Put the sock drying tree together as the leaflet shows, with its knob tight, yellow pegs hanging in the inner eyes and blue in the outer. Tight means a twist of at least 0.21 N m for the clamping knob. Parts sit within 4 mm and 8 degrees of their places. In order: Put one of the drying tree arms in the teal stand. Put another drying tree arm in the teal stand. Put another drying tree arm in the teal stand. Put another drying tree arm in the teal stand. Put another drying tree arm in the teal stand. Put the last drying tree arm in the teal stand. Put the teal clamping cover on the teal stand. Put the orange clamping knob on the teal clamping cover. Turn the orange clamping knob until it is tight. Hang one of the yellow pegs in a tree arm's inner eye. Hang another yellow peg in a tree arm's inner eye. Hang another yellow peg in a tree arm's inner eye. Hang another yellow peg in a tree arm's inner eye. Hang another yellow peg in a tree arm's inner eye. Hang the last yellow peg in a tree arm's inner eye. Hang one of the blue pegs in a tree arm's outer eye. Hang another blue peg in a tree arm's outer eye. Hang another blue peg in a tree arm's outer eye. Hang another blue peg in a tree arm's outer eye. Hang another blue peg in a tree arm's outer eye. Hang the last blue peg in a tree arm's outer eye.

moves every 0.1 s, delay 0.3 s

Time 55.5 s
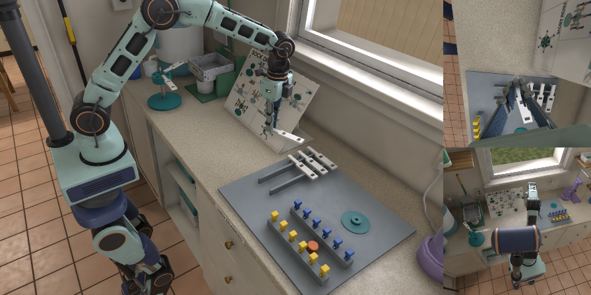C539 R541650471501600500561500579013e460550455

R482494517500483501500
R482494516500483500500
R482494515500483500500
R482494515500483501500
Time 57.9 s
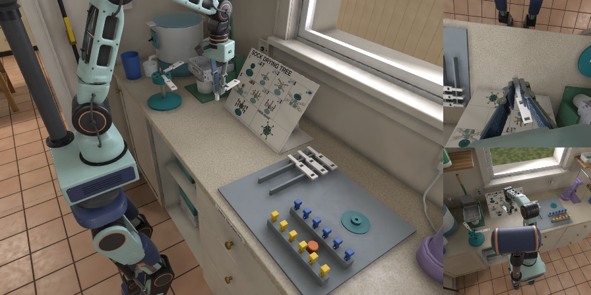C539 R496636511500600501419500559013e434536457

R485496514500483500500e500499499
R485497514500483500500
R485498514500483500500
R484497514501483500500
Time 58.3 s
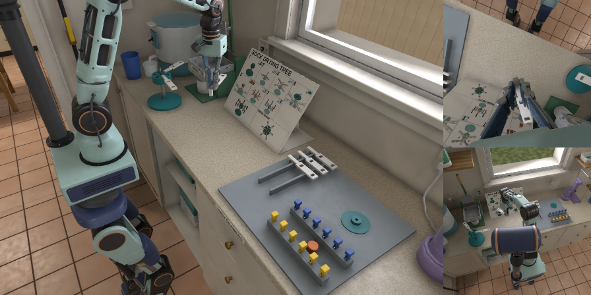C539 R490635518499600500407499536013e433535458

R484497515501483501500
R484497514500483501500
R484498515500483500500
R484498515500483500500
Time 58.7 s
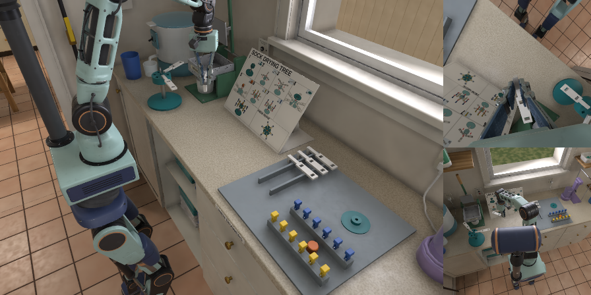C539 R483633524500600500401499511013e432535458

R484497514500483500500
R484498515501483500500
R483498515501483500500
R483499515500483500500
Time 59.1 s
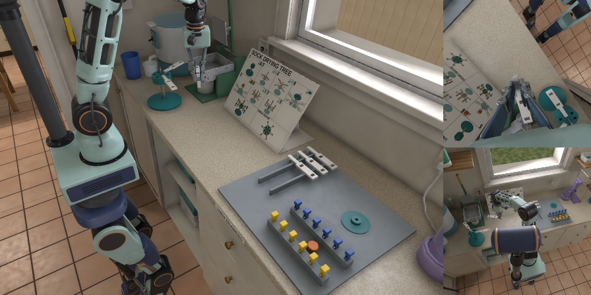C539 R476632531499600500401499484013e432535460

R484499516500483501500
R484499516500483501500
R483498516500483500500
R482499516501482500500
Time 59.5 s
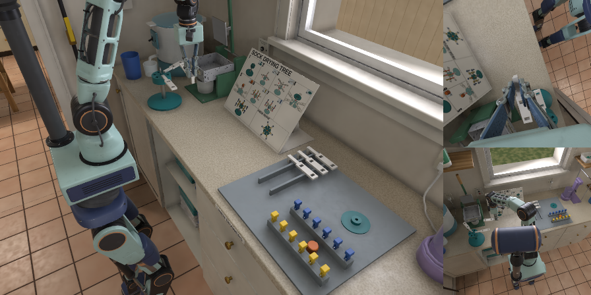C539 R468631537499600500409499459013e432536462

R482500516501482500500
R482499517500483500500
R481499517500484500500
R481500518501483500500
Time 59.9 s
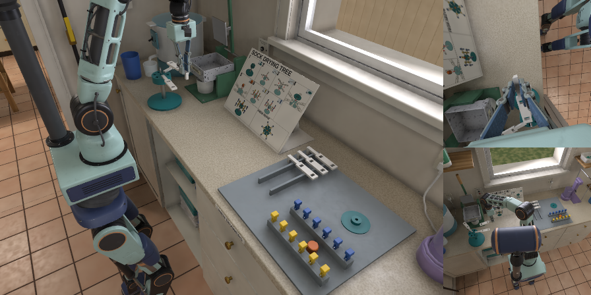C539 R461631544499600500423499436013e433537465

R481500517501483500500
R480500518500483501500
R479500519500483500500
R479500520501483500500
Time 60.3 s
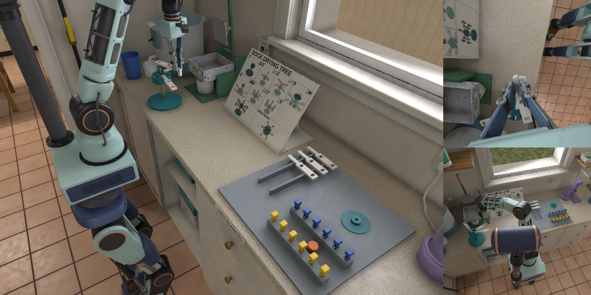C539 R453631552499600500442499418013e435539469

R477500521501482500500
R476501522500483500500
R475501523500483500500
R473500525501484501500
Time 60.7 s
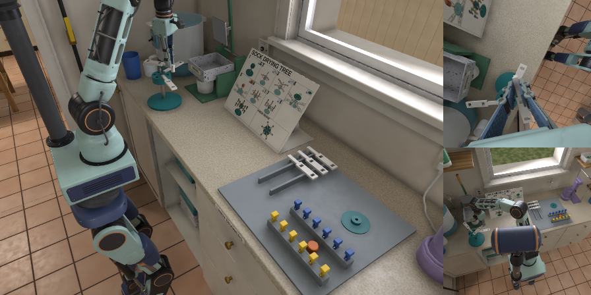C539 R444631560499600500466499406013e436541475

R469501528501488501500
R467504530500493500500
R470510529
R476517524
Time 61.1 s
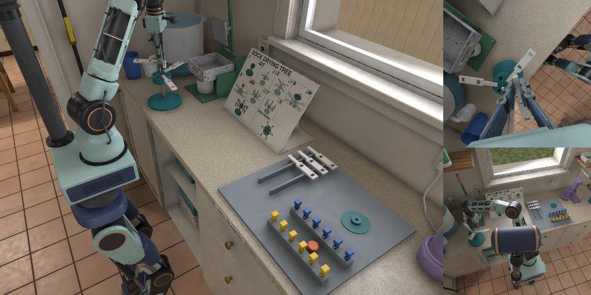C539 R433631571499600499491499400013e437546484

R485523514
R493525506
R498520502
R500513500
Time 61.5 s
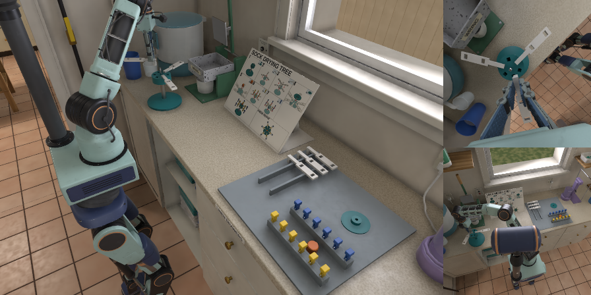C539 R420635583499600498497498400013e434554497

R500507500
R501504500
hold
hold
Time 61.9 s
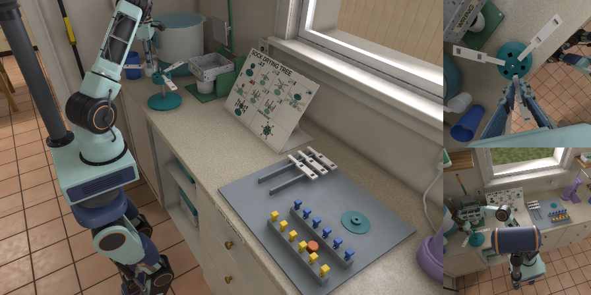C539 R418644585499600499497499400013e434556500

hold
hold
R500501500
hold
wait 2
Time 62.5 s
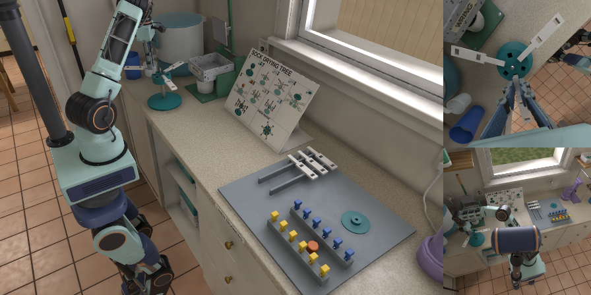C539 R418645585499600499497499400013e435557500

hold
R500502500501500499500
R500503500
R500503500
R500503500
R500503500
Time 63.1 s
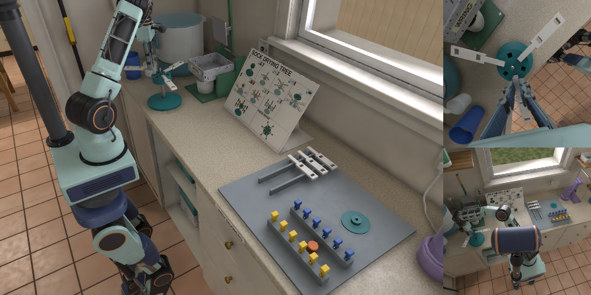C539 R418646585499600500497500400013e434557500

R500503500
R500503500
hold
R500501500
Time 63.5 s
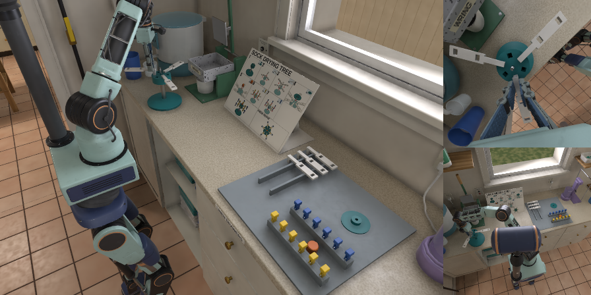C539 R418647585500600500497500400013e434557500

hold
hold
hold
R500502500
R500505500
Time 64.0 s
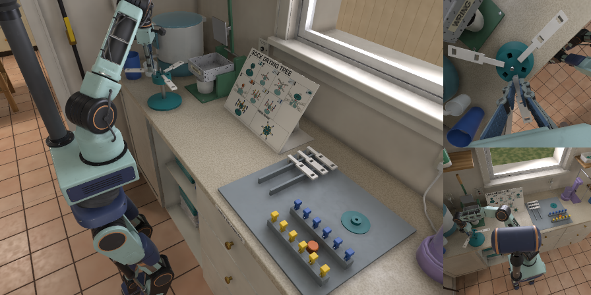C539 R418648585500600500497500400013e435557500

R500506500
R500506500
R500506500
R500506500
R501505500
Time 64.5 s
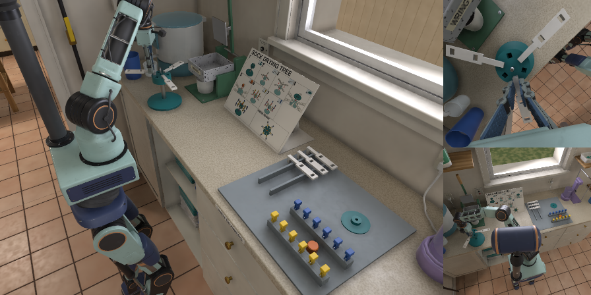C539 R418650585500600500497500400013e435557501

R501503500
R500502500
R500502500
R500503500
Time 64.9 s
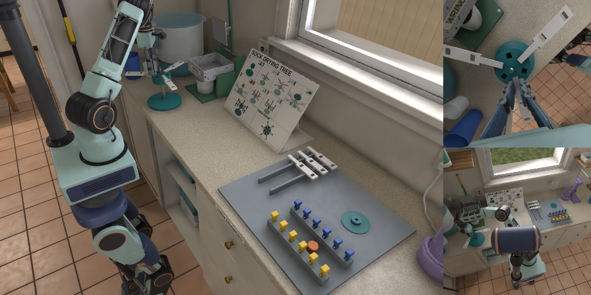C539 R418652585500600500497500400013e435558501

hold
hold
R500503500499500500517
hold
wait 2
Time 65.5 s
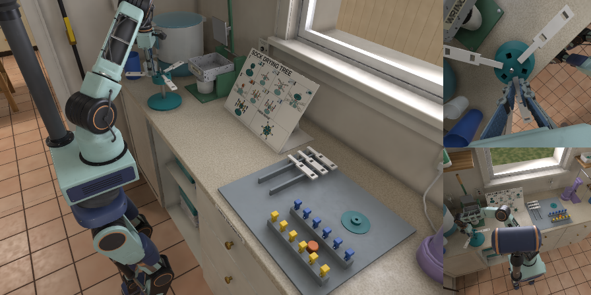C539 R418652584500600500497500400013e435558501

hold
hold
R500500500e504502499
R500495500
R500487500
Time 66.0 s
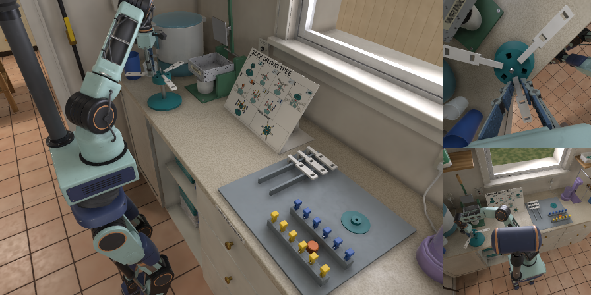C539 R418652584500600500497500400028e435558502

R499479500
R499482500
R500491500
hold
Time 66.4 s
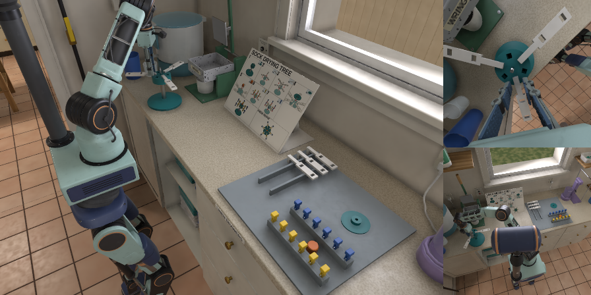C539 R418650585500600499497499400030e436558501

hold
R500493500
R501485499
R505479496
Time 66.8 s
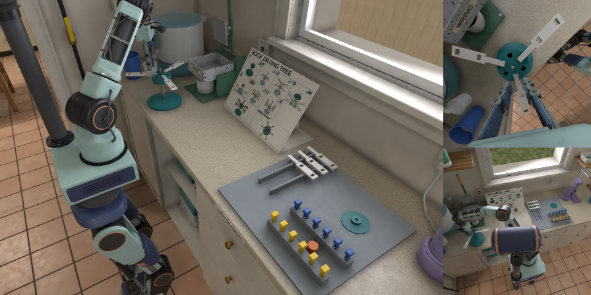C539 R418645585500600499497499400030e435557500

R510477492
R518482485500505500500
R524489480500510500500
R526495479500514500500
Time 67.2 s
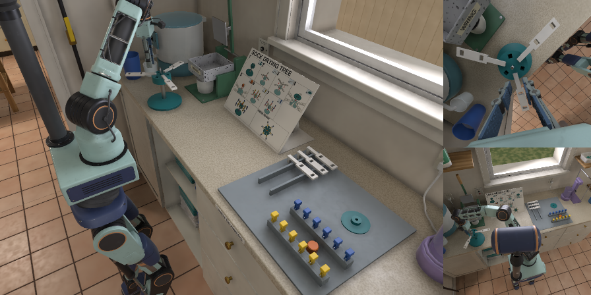C539 R419639584500600499497499400030e434555498

R526499479500516500500
R525500480500517500500
R523499481500517500500
R523500482499517500500
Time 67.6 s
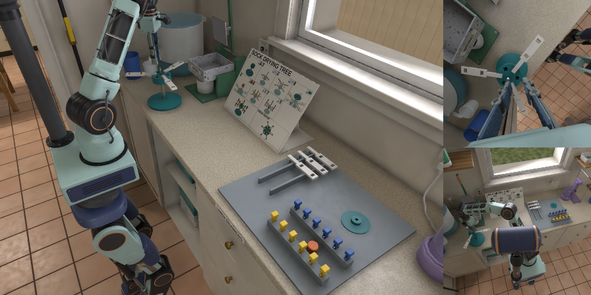C539 R428634576500600500484500401030e436549489

R522500482499517500500
R521500483500517500500
R520499484500517500500
R519499484499517500500
